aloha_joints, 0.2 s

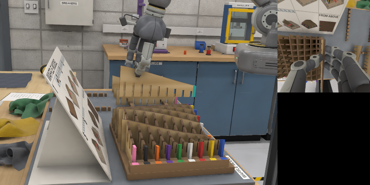R joints 0 33 53 111 -66 57 133, 490 335 219, 24 0 -97, 37 -92 9, 0, tips 0 -13 175, 30 9 178, 0 10 178, -30 10 178. Torso joints 864. Base. Camera 275 1353 428, 20 -94 -27, -98 -21 5
[0.004, 0.576, 0.930, 1.943, -1.151, 1.003, 2.323, 0.00, 0.000, -0.013, 0.175, 0.030, 0.009, 0.178, 0.000, 0.010, 0.178, -0.030, 0.010, 0.178, 0.864, 0.000, 0.000, 0.000]

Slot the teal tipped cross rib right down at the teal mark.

[-0.117, 0.601, 0.914, 1.856, -1.148, 1.086, 2.330, 0.00, 0.000, 0.014, 0.160, 0.030, -0.005, 0.172, 0.000, -0.004, 0.172, -0.030, -0.004, 0.172, 0.864, 0.000, 0.000, 0.000]
